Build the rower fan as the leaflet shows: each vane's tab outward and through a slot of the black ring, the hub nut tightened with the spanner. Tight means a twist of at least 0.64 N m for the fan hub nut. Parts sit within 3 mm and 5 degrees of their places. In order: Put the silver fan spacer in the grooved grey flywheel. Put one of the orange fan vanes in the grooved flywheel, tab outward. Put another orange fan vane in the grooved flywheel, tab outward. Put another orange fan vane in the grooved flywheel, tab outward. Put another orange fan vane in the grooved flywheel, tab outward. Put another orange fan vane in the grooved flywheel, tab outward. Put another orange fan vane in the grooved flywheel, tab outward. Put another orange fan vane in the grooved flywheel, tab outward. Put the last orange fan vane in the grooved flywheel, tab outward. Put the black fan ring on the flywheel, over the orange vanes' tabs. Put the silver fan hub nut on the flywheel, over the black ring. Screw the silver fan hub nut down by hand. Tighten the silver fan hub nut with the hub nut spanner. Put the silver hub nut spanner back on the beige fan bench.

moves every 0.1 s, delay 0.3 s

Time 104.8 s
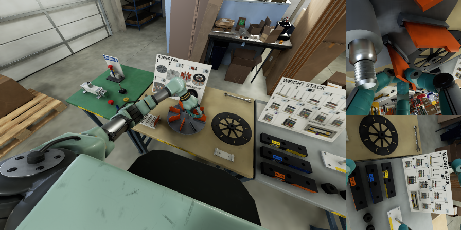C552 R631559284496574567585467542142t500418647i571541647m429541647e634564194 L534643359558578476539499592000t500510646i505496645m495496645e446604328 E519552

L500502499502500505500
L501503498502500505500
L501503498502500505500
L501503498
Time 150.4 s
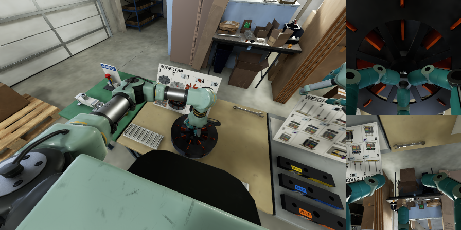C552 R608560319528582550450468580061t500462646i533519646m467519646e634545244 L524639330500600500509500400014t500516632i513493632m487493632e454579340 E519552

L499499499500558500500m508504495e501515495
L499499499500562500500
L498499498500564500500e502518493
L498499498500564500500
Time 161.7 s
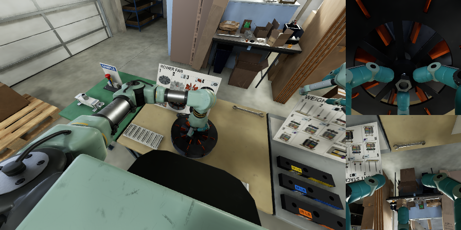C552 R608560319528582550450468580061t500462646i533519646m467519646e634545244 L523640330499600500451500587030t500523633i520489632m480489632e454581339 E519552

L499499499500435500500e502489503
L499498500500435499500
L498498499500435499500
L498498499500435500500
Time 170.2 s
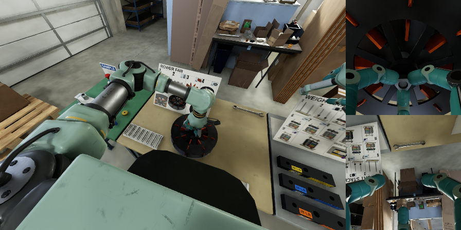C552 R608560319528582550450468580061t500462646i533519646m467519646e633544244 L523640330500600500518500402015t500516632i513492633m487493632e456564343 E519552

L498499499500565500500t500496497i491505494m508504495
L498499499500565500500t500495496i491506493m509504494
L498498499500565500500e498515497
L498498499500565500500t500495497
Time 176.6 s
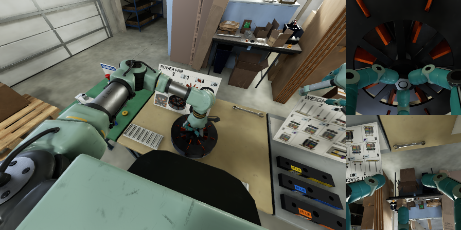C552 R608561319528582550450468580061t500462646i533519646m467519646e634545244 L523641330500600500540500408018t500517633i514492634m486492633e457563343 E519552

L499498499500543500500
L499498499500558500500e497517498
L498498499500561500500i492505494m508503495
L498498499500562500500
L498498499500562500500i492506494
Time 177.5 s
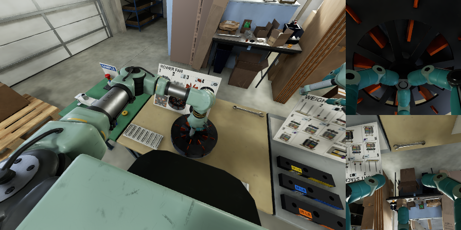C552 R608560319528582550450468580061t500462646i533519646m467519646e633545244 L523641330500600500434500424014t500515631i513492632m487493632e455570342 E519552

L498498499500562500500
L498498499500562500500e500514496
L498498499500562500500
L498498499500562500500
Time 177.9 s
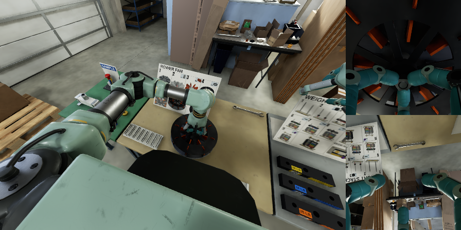C552 R608560319528582550450468580061t500462646i533519646m467519646e633544244 L523640330500600499401500485014t500515631i513492632m487493632e454574341 E519552

L499498499501562500500e501515495
L498498499500562499500
L498498499500563499500
L498498499500563500500i493506494m509502494
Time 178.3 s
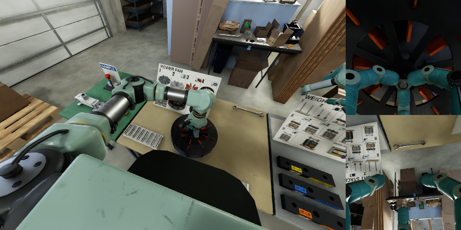C552 R608560319528582550450468580061t500462646i533519646m467519646e633545244 L523641330499600499420500559014t500515631i513492632m486493632e454578340 E519552

L498498499501562500500e502514494
L499497499500562500500
L498497498500562500500
L498498499500562500500e502515494
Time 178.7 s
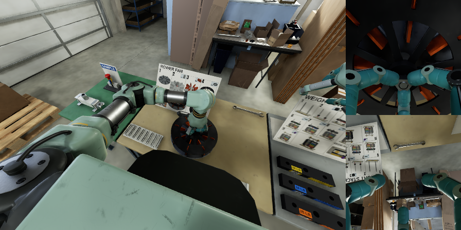C552 R608560319528582550450468580061t500462646i533519646m467519646e633545244 L523641330500600500487500599014t500515631i512492632m486493632e453584338 E519552

L498498499500562499500
L498498499500562499500
L498497499500563499500e502515492
L498497499500563500500t500496498i495504496m507502497
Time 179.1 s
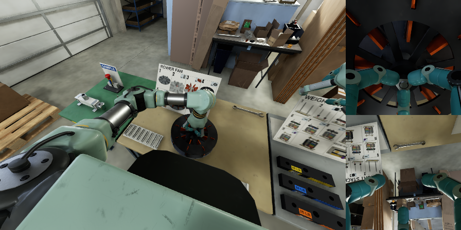C552 R608561319528582550450468580061t500462646i533519646m467519646e633545243 L523641330499600500561501579014t500516632i513493632m487493632e454589336 E519552

L498497498500562500500t500499499i498501499m502501499
L498498499501558500500t500501500i500499500m499500500e504515491
L499498498501540499500t500502500i501499500m498499500
L499498498500520500500t500503499i503498499m497498499
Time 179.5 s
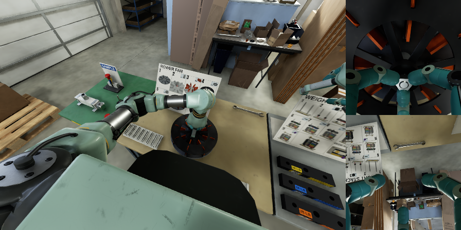C552 R608560319528582550450468580061t500462646i533519646m467519646e633544244 L523641330500600500599500512014t500516632i513493632m487493631e454594333 E519552

L499498499500505500500t500504500i504498500m496497500
Lt500505500i506497499m495497500
Lt500503500m496498501
Lt500502500i503499500
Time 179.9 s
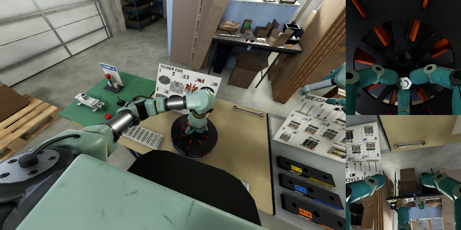C552 R608560319528582550450468580061t500462646i533519646m467519646e633545244 L523640330500600500591500458019t500519632i515491633m485492632e455598331 E519552

L499499499500496500500m499499501
L499499499500477500500
L498498499500456500500
L498498500500441499500e498488507
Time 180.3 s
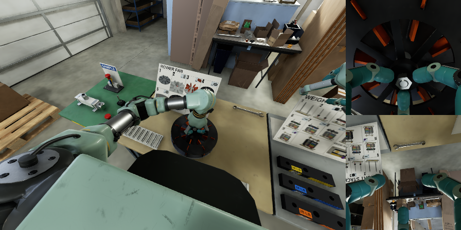C552 R609560319528582550450468580061t500462646i533519646m467519646e633545244 L523640330500600500591500458030t500523632i520489632m481489632e455598331 E519552

L499498500500437499500
L499499499500437500500
L499498499500437500500e500486507
L499499499500436500500
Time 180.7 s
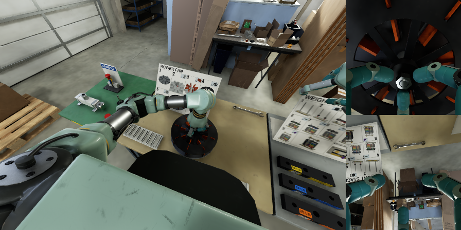C552 R608560319528582550450468580061t500462646i533519646m467519646e633545244 L523640330500600500600500501030t500523632i520489632m480489633e454594333 E519552

L499499499500436500500
L499498500500436500500e500487505
L499498499500437500500
L499498499500437500500
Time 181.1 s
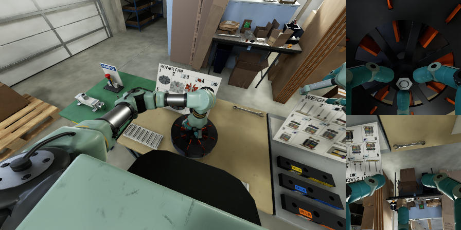C552 R608560319528582550450468580061t500462646i533519646m467519646e633545244 L523640330500600500568500573030t500523632i520489632m480489633e454589336 E519552

L499499499500436500500e501488505
L499499500500436500500
L499499499500436500500
L499498499500437500500e500487504
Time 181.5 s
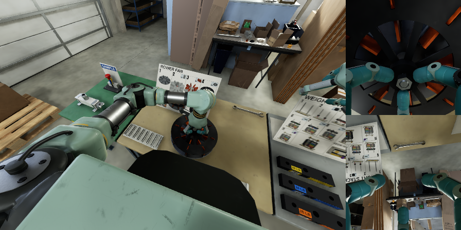C552 R608561319528582550450468580061t500462646i533519646m467519646e634545244 L523641330499600500483500599030t500523632i520489632m480489633e454583339 E519552

L498499499500437500500
L498499499500436500500
L499498500500436500500e502489503
L499498499500436499500
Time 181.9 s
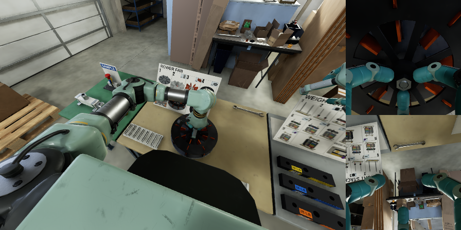C552 R609560319528582550450468580061t500462646i533519646m467519646e633544244 L523640330499600500423500563030t500523632i520489632m480489633e454578340 E519552

L499499499500437500500t500496500i496501500m504502500
L499499499500436500500t500495500i496502500m504503500
L499499499500440500500i496502500m504503500e502489502
L499498499500459500500t500496501i496502500m504503500
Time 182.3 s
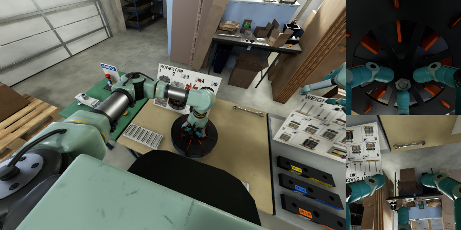C552 R608560319528582550450468580061t500462646i533519646m467519646e633544244 L523640330500600500403500477030t500523632i520489632m480489633e454573341 E519552

L499498500500481500500i496502500m505502500
Lt500497500i496502500m500500499
Lt500496500i496502500m500500499
Lt500499499i498501499m503502498
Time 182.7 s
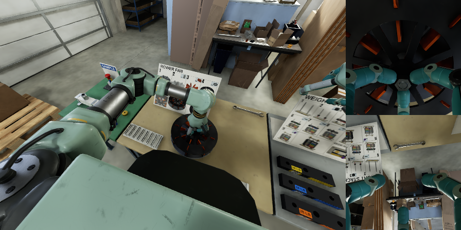C552 R608560319528582550450468580061t500462646i533519646m467519646e633545244 L523641330500600500435500424021t500518632i516491632m484491633e455569342 E519552

L498499499500504499500t500498498i496502497m507504497
L498499499501521499500t500497496i494504495m509505495
L498499499501541499500t500496497m508504496
L499499498501555500500e499514497
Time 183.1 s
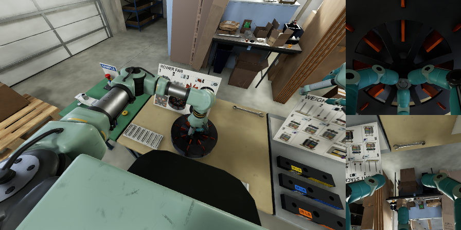C552 R608560319528582550450468580061t500462646i533519646m467519646e633545244 L523640330500600500438499422017t500516633i514492633m485492633e455569342 E519552

L499498498500559500500t500496498i493505495m508504495
L498498498500560500500i492505495m509504495
L498498499500560500500t500495497i492505494m510504494
L498498499500560500500e499515496
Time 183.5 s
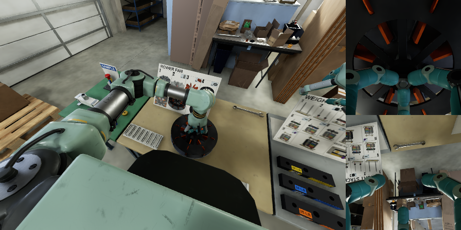C552 R608560319528582550450468580061t500462646i533519646m467519646e633545244 L523641330500600500407500463015t500515632i513492632m487493632e454572341 E519552

L498498499500560500500
L498498498500560500500i493506494
L498498498500560500500
L498498498500560500500e501514495
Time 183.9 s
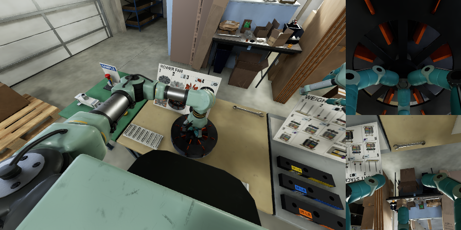C552 R608560319528582550450468580061t500462646i533519646m467519646e633545243 L523641330500600500407500537014t500515632i513492632m487493632e453576340 E519552

L498498499500560500500
L498498499500560500500
L498498499500560500500
L498498499500560500500e502515494
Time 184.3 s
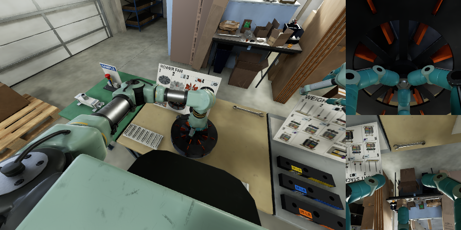C552 R608560319528582550450468580061t500462646i533519646m467519646e633544243 L523641330500600499459501591014t500515632i513492632m487493632e453581339 E519552

L498498499500560500500
L498498499500559499500
L498498499500559499500t500496498i494504496m508502496
L498498499500560500500t500499499i498501499m503501499e502515493
